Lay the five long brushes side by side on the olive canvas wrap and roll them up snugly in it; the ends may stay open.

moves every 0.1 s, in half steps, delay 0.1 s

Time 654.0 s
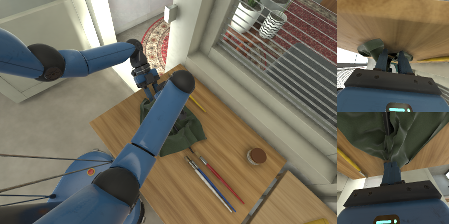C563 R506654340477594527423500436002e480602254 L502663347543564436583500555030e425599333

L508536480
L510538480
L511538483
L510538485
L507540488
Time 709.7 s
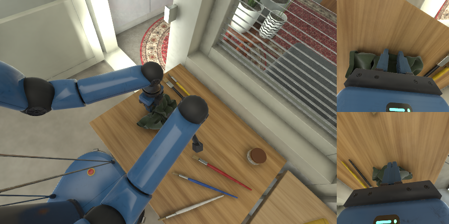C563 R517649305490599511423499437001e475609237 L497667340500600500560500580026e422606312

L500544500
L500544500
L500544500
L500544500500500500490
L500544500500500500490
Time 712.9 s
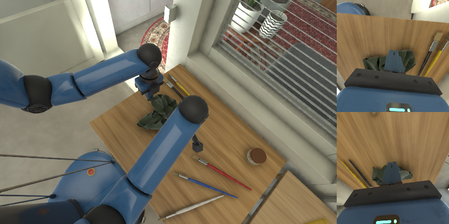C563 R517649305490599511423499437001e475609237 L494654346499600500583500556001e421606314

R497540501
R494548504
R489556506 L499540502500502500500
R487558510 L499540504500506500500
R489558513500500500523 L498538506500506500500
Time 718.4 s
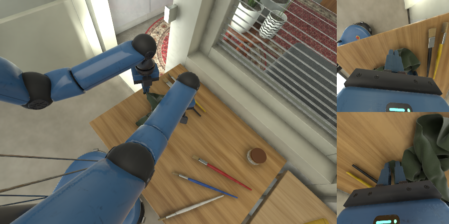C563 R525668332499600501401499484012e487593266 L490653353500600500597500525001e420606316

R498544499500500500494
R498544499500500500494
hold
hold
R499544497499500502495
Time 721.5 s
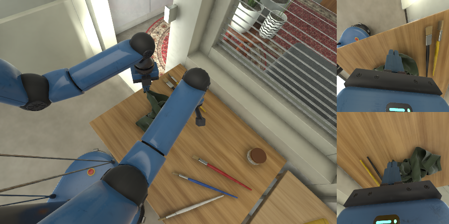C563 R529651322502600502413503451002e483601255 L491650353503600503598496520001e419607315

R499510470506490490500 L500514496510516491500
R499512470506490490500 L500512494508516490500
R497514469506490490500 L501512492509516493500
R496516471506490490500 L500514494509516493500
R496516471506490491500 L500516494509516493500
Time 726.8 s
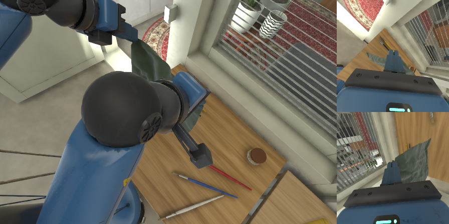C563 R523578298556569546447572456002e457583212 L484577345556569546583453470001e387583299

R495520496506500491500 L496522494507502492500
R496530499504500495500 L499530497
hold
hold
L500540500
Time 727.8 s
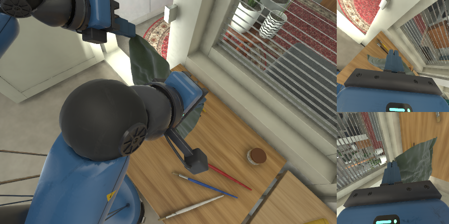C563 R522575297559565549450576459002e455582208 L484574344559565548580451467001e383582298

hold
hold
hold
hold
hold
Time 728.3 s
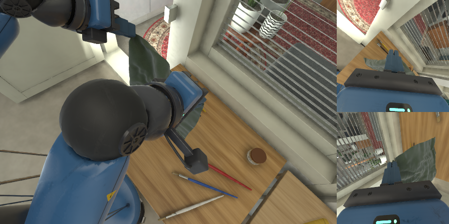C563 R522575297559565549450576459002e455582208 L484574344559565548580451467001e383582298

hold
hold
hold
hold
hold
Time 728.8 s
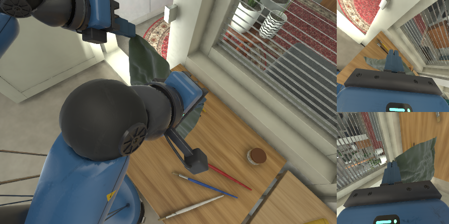C563 R522575297559565549450576459002e455582208 L484574344559565548580451467001e383582298

hold
hold
hold
hold
hold
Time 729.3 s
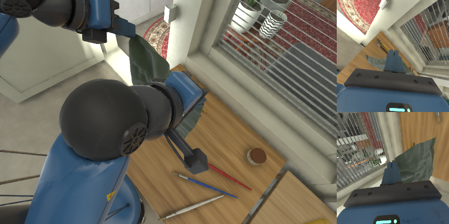C563 R522575297559565549450576459002e455582208 L484574344559565548580451467001e383582298

hold
hold
hold
hold
hold
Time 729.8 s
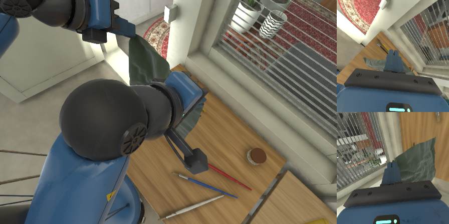C563 R522575297559565549450576459002e455582208 L484574344559565548580451467001e383582298

R490540492503500497500 L490540492503500499500
R481542484504500495500 L481542484504500495500
R471544476504500495500 L471544476505500493500
R464544471505500493500 L464546471505500493500
R460544469505500493500 L461548468505500493500
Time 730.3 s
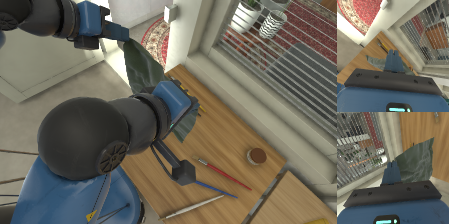C563 R518576294561561551453579461002e452581202 L479575340561561550579449466001e376581297

R460548469505500493500 L460548465507500494500
R461550468507500494500 L460550465507500494500
R461552468507500494500 L460550465505500493500
R461554468504500495500 L462550466504500495500
R463552468504500495500 L463552468503500497500
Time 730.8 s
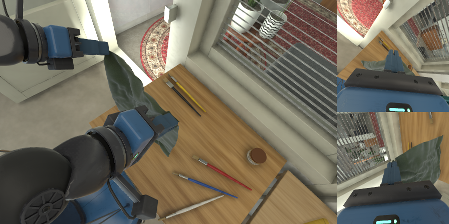C563 R506578285564555553458584465002e450575182 L468577330565555553576446463001e356576299

R467552470 L464554471501500496500
R468552472501500496500 L467552474501500496500
R473552476 L472552478
R479552481 L479552483
R484552485 L484552487
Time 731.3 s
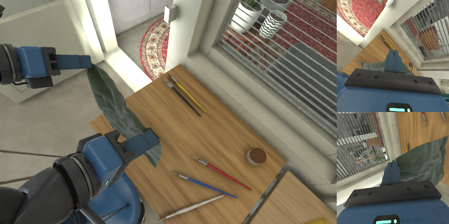C563 R498581277566552554460585467002e459568168 L459581323566552554574445462001e345570311

R485550488 L485552488
R488548491 L488550491
R493548495499500502500 L493548495
R496546499 L495548496499500502500
R496546499 L496546499
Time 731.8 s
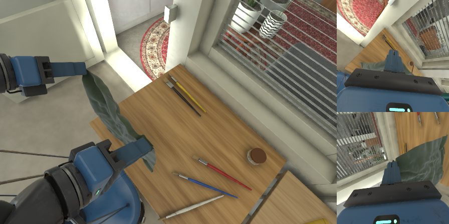C563 R495584275565553554459585466002e465566165 L456584321566552554575445462001e343567317

R498546499 L500544500
R502546501499500502500 L502544501499500502500
R503546503 L504546501497500501500
R502546505497500501500 L503546503497500501500
R503548503497500503500 L505548504497500503500
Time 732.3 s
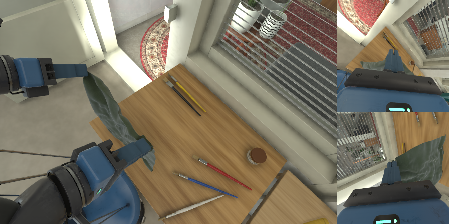C563 R495586275565554554459584466002e465566165 L456585321565554553575446463001e343568317

R505552504496500505500 L506550507
R509554506496500505500 L508554507498502506500
R510556506496500505500 L510556506495502507500
R512558509496500505500 L512558509493500506500
R513560511495500507500 L513560510495500507500
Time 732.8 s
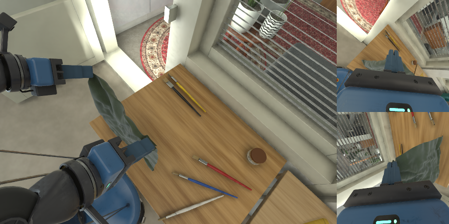C563 R497590277562559551455581462002e459568167 L458589323563559551578448465001e344569310

R515562512494498509500 L516562513495500507500
R518564514493498508500 L518564515493500508500
R519566516492500510500 L518566515492500510500
R519568518491500512500 L519568516491500512500
R523570518491500512500 L523572518489500511500
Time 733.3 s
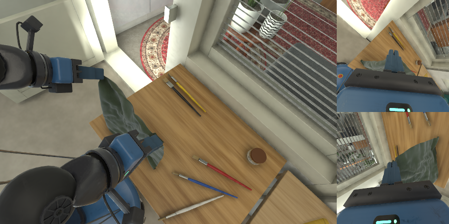C563 R502596281557567548449574457002e450572175 L463596327558567547582452468001e350573301

R529570520491500512500 L526574521489500511500
R530574522489500513500 L525574523491500512500
R527576524489500513500 L525574523490500513500
R527578524489500513500 L527578524488500515500
R529578524489500513500 L532578523488500515500
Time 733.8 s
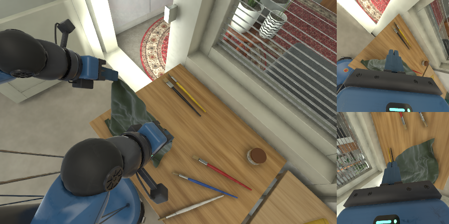C563 R509606286549577541441564451002e447578190 L470605333549577540587459472001e363578295

R529578524488500515500 L532578523489500513500
R530578522488502515500 L529578524489500513500
R530578522490502513500 L527578525490500513500
R527576524490500513500 L527576524490500513500
R527576524489500513500 L527576524489500513500
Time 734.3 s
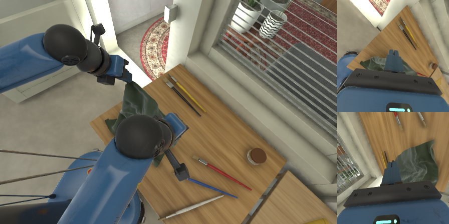C563 R517617293538587532433550445002e453582206 L478616340539587532592468476001e379582296

R526574521489500511500 L528574522489500513500
R525572518491500512500 L527572519491500512500
R523568518492500510500 L523566518494500510500
R513556510495500507500 L513554511
R504544501 L503544503
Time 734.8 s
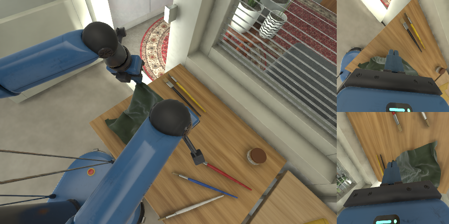C563 R524625299529593524429538441002e461583219 L486624345529593524595476478001e394583301

hold
L497538497500500500500
hold
hold
R501538503
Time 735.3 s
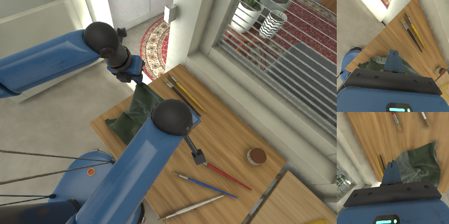C563 R524625298528593524428537441002e461583220 L485624345529593524595476478001e395583302

Re501514503 Le502514501
Re501524503 L500538500e504524501
Re501528503 Le504528501
Re503530503 Le506530502
Re504534506 L500538500e507534503
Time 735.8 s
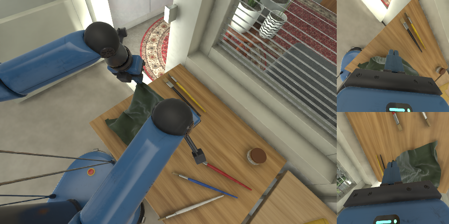C563 R524625299528593524428538441002e462587220 L486624345529593524595476478001e395587302

Re504538506 Le507538503
Re505540509 Le509540504
Re507540509 Le511540504
Re507540509 Le511540504
Re506540511 Le513538505
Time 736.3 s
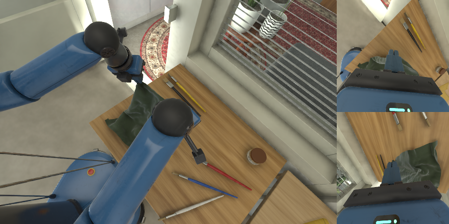C563 R524625299528593525428538441002e463597222 L486624345529593524595476478001e397597303

Re506538511 Le513536505
R500540500e506534511 Le513532505
Re507528509 Le511528504
Re505524509 L500542500e509524504
Re504518506 Le507518503
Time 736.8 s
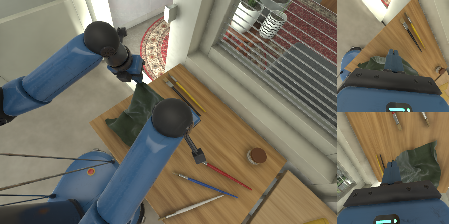C563 R524625299528593524428538441002e465607225 L486624345529593524595476478001e401607304

R500542500
hold
R500540500
hold
hold
R503546503498500499500 L504546506
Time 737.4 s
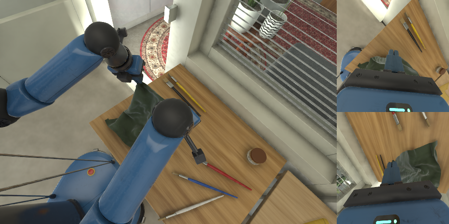C563 R524625299528593524428537441002e465609225 L486625345529593524595476478001e401609304

R507550509497500501500 L510552513497500501500
R512554513 L514558514
R516558513497500501500 L516560515499500502500
R518562514497500501500 L521562517499502504500
R521564517499500502500 L524562520
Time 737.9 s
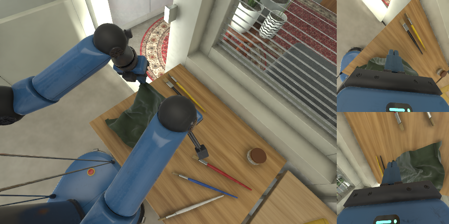C563 R527629302528593522428536440002e467608228 L489629349528593522595477478001e404608306

R523566518499500502500 L526564521499502502500
R525568518499500504500 L525566523499502502500
R526568521 L528568526499502502500
R528566522 L530568527499502502500
R528568522497500501500 L532568528501502503500
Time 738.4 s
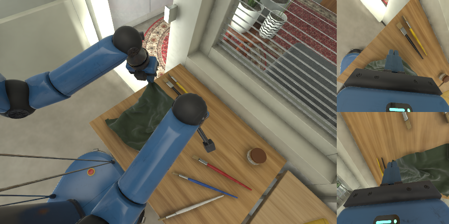C563 R534637307525594522427533440002e471607233 L497636355526594521595479477001e411607310

R528568522 L532568528501502503500
R528568522 L532568528
R528568522 L530568527500504500500
R527566524 L530566527
R527564524 L529564524500502500500
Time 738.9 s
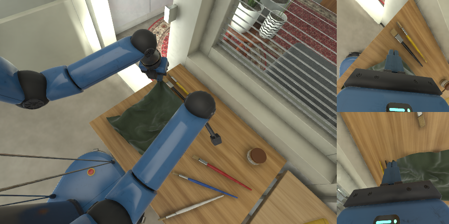C563 R542645313525595520427532440002e477605239 L505644363525595520595481474001e420603315

R525562523500500500500 L529562524502502501500
R524562520 L527560524
R523560518 L526560521
R521558517 L524560520501502498500
R519556516 L522558520
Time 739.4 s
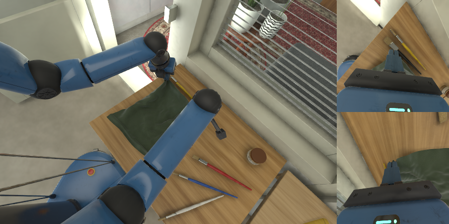C563 R549651319525595520427532440002e483601246 L513651369525595520594481473001e428599320

R518554515503500499500 L522554520
R516552513 L519550516502502501500
R515550512501500498500 L518548514503502499500
R513548511 L515548512
R509546510 L513548511
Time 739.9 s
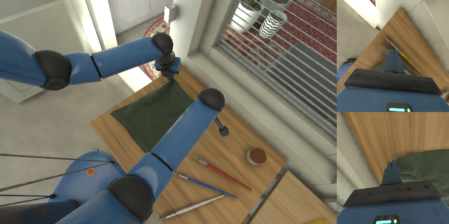C563 R554655323526594521427533440002e487599250 L519655374526594521594481471001e434595324

R508544507 L512544509
R507544505501500498500 L509542506
R505540504 L503542503501500498500
hold
hold
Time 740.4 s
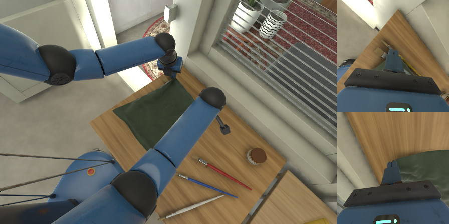C563 R556656325527594521428534440002e489597252 L521656376527594521594480471001e437592326

hold
hold
R495534496499500502500 L492532493499500502500
R490526492 L484524487
R485522488499500504500 L478520485499500504500
R480520486497500503500 L477520482
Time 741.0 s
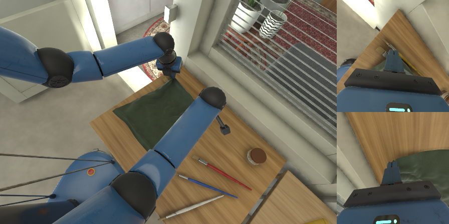C563 R555655324526594521427534440002e488598251 L520654375526594521594480471001e435594324

R477522482497500503500 L477520482497500503500
R475524482496500505500 L475524482496500505500
R473528481495500507500 L471530480495500507500
R472532478495500507500 L471534480495500507500
R470538478495500507500 L471538480495500507500
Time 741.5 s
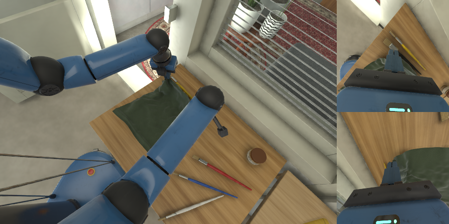C563 R549650319522596518426529439002e484600247 L513649370522596518594483472001e430598321

R470542478495500507500 L471542480495500507500
R474544479493500506500 L471546480495500507500
R476548480493500506500 L475550482496500505500
R479552483496500505500 L479552483496500505500
R481554488496500505500 L482554486495500507500
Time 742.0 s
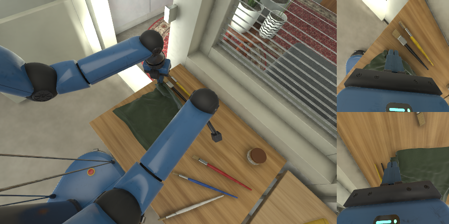C563 R541651313517598514425522438002e481603244 L505650364517597514595487473001e425601319

R483554489496500505500 L485552488496500505500
R487554490496500505500 L487554490497500503500
R492552493 L490554492497500503500
R495552496499500502500 L492552493
R496554499499500502500 L495550496499500502500
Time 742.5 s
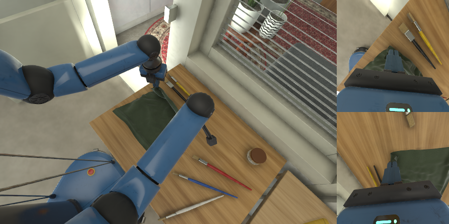C563 R537655311513599511424517437002e479603242 L501654361513599510596490473001e423602318

R499556502497500503500 L498554499499500504500
R503556503 L503556503
R506556507499500504500 L506558507497500503500
R510558508499500504500 L512558509
R513558510 L515558510499500502500
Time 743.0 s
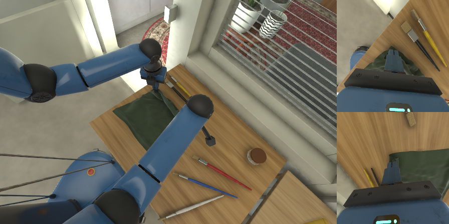C563 R537659311511599509424514437002e481602244 L501659361511599509596492473001e425601319

R515558512497500501500 L515556512499500502500
R516556513497500503500 L516554513497500501500
R518552514 L516554513497500501500
R518552514 L516552513499500502500
R516550513 L515548512
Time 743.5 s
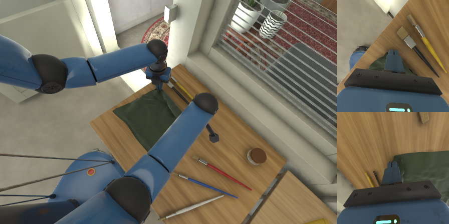C563 R542664315508599507423511437002e486599250 L506663365509599507596493473001e432596323

R515548512499500502500 L515546512
R512546509 L511546511
R508544507 L510544508
L505542504499500502500
R502540501
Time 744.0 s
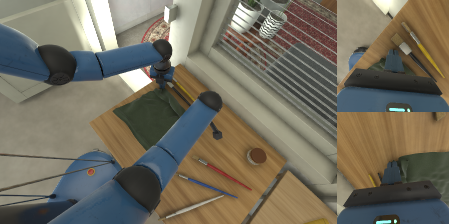C563 R545666318508600507423510437002e491595255 L509666368508599507596494473001e437592326

R500540500
hold
hold
R508540507 L502542501
R515542512500500500518 L503544503500500500515
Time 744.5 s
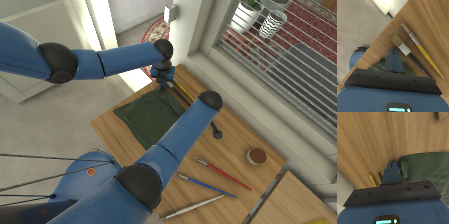C563 R546667318508599507423510437002e491595255 L510665368508599506596494473001e438591327

R512540509 L503542503500500500510
hold
hold
hold
R500540500
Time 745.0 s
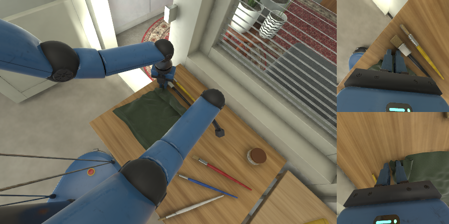C563 R548667320508599507423510437020e493593257 L510666368508599506596494473011e439591327

hold
hold
hold
hold
R501532498 L500532500501498498504
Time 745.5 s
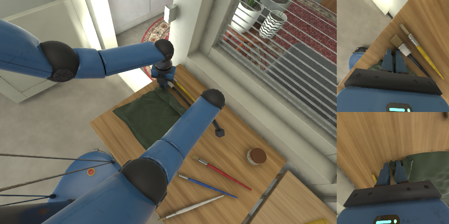C563 R548667320508599507423510437020e493592257 L510666368508599506596494473011e439591327

R501524496 L500526500501494498500
R500520494500498500500 L500522500500490500500
R500518489500498500504 L500520500498488499505
R503518482500498500500 L501520503499486497500
R505518476497496501500 L503520503499482497505
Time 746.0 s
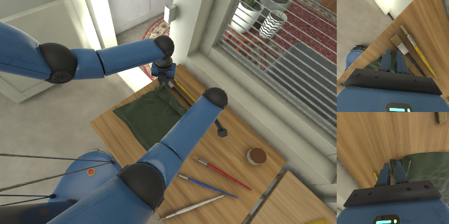C563 R548662318508599507424510436020e492594255 L510662369509599507598493481016e438592327

R508516469497494501500 L505518504499476497500
R511518461497492501500 L509518504500474496506
R514522454497490503500 L509524504500472496500
R516524448497490503500 L511526504500468496507
R516528442497490503500 L515528506498466495500
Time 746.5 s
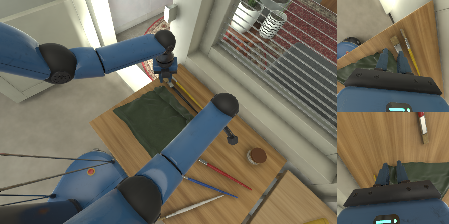C563 R551656308506600505429507430024e491597249 L512657370510599508599489505034e438592327

R520530439497488503500 L516530504498466495507
R519534436497486503500 L515534506498464495500
R517538436497486503504 L517536507498466495506
R516542438495488502500 L515540506498468495500
R516544442495488502500 L513542505498470495505
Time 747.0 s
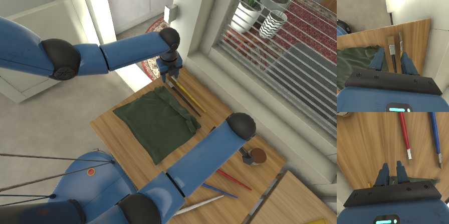C563 R556655290502600503438504422024e490600241 L517655372512599510591485538047e441589328

R514548448497488503500 L511544504498474495500
R514552454499490504500 L509546504498476495500
R511552461499492502500 L509548504500480496500
R509552467498492499500 L507548503500484496503
R506554474498494499500 L506546502499488497500
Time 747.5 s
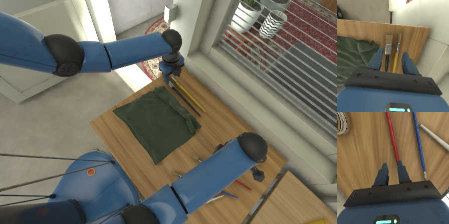C563 R560658278500600501445501416028e491601236 L520657373514598511580482558055e443587329

R504554480497496501503 L504546501501492498500
R503554486500496500500 L504546501501496498500
R504550491 L500548500500496500500
R500546494
R499542497500500500503
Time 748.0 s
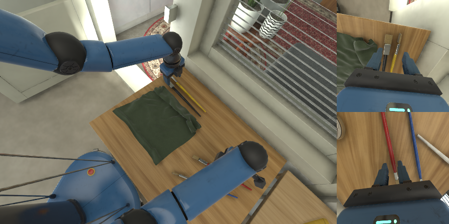C563 R561661273500600500449500414030e491602235 L521659373515598512575481563055e444586330

R498540499500500500495
hold
hold
hold
hold
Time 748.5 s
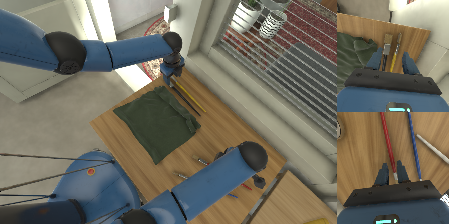C563 R561661273500600500449500414026e491602234 L521659373515598512575481563055e445586329

hold
R502548501 L501548498500500500505
R502558501500498500500 L501556498
R500560500500498500503 L501560498
R500560500 L500560500e505500504
R500558500 L500558500
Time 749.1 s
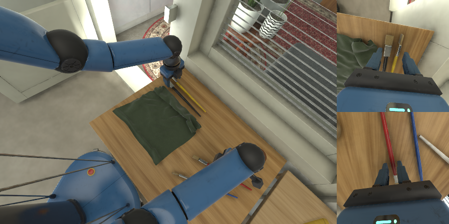C563 R561665273500600500449500414026e491602235 L521662373515598512576481563060e446584330

R500554500500500500497 L500554500
R500546500 L500548500
L498544499
R498540499
L498540499500500500503
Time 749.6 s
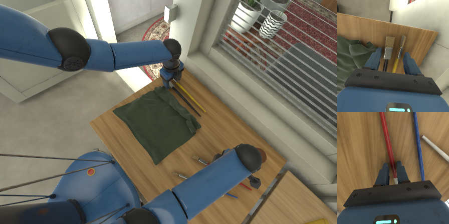C563 R561668273500600500449500414024e492602235 L521665373515598512575481563060e447584331

L500540500500500500503
R500540500500500500476 L500540500500500500503
L500538500500500500503
L500538500500500500496
hold
hold
